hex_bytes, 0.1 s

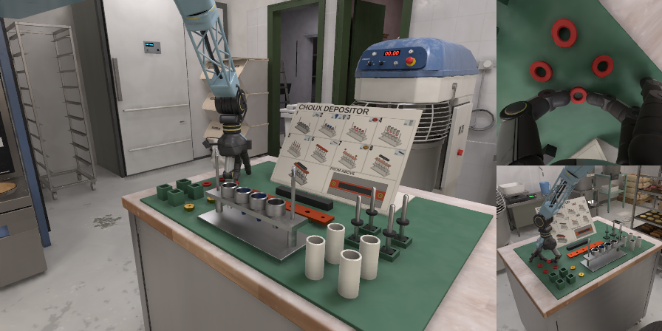R -57 361 1022, 1 100 2, 19 -2 98, 25, tips 0 -27 158, 30 111 167, 0 22 161, -30 112 168. Camera 1277, -1 28 96, 100 2 0

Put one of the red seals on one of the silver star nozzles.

7FB7FA7BA800800800EF28008008008007EF80B800800800800800800
